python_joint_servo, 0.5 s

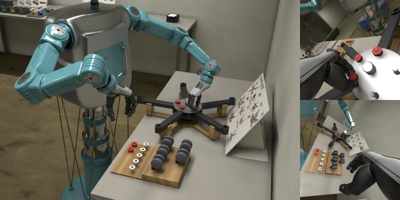R joints 61 57 -31 85 99 -96 -51, 473 -345 369, 0 0 -100, 26 97 0, 46, tips 15 16 125, 23 77 125, 6 77 126. L joints 53 54 -69 75 110 -68 -93, 426 300 109, 0 -1 -100, 15 99 -1, 19, tips 16 -27 124, 23 -61 125, 7 -61 125. Torso joints 389. Base. Camera 1126 -1109 941, -51 73 -46, 81 58 2
right.servo_j([1.065, 0.987, -0.544, 1.486, 1.735, -1.676, -0.898])
right.gripper.move(0.046)
right.move_thumb(0.015, 0.016, 0.125)
right.move_index(0.023, 0.077, 0.125)
right.move_middle(0.006, 0.077, 0.126)
left.servo_j([0.918, 0.939, -1.200, 1.314, 1.926, -1.193, -1.620])
left.gripper.move(0.019)
left.move_thumb(0.016, -0.027, 0.124)
left.move_index(0.023, -0.061, 0.125)
left.move_middle(0.007, -0.061, 0.125)
torso.move(0.389)
base.move(0.000, 0.000, 0.000)

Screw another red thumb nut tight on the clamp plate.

right.servo_j([1.064, 0.987, -0.544, 1.485, 1.736, -1.676, -0.900])
left.servo_j([0.940, 0.906, -1.209, 1.278, 1.912, -1.259, -1.683])
left.gripper.move(0.004)
left.move_thumb(0.017, -0.055, 0.114)
left.move_index(0.021, -0.048, 0.121)
left.move_middle(0.006, -0.050, 0.119)
